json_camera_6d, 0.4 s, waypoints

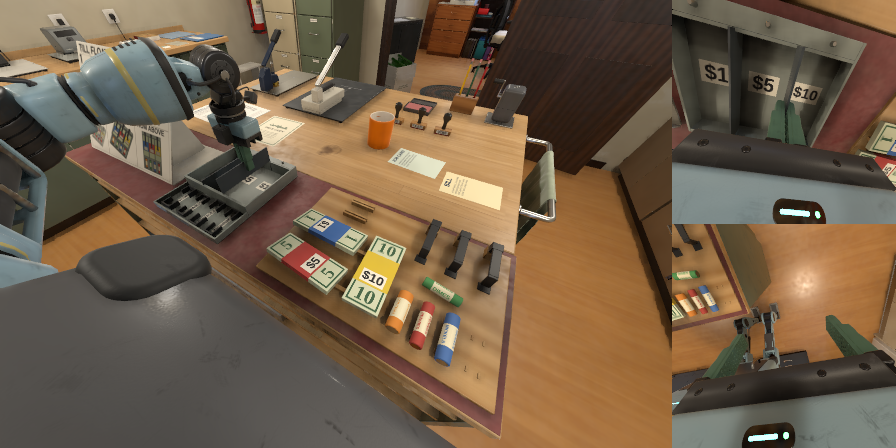R 350 140 70, 0 66 75, 85 39 -35, 110. L -228 -154 580, 0 66 75, 86 39 -34, 2. Base. Head 32 49. Camera 403, 0 -66 -75
{"right": {"position": [0.350, 0.140, 0.070], "rotation": [0.524, -0.641, 0.561, 0.852, 0.393, -0.346], "gripper": 0.110}, "left": {"position": [-0.228, -0.154, 0.580], "rotation": [0.516, -0.643, 0.566, 0.857, 0.386, -0.342], "gripper": 0.002}, "base": [0.000, 0.000, 0.000], "head": [0.551, 0.850]}

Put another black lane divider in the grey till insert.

{"right": {"position": [0.350, 0.140, 0.070], "rotation": [0.524, -0.641, 0.561, 0.852, 0.394, -0.346], "gripper": 0.110}, "left": {"position": [-0.228, -0.152, 0.582], "rotation": [0.516, -0.643, 0.566, 0.857, 0.386, -0.342], "gripper": 0.000}, "base": [0.000, 0.000, 0.000], "head": [0.549, 0.850]}
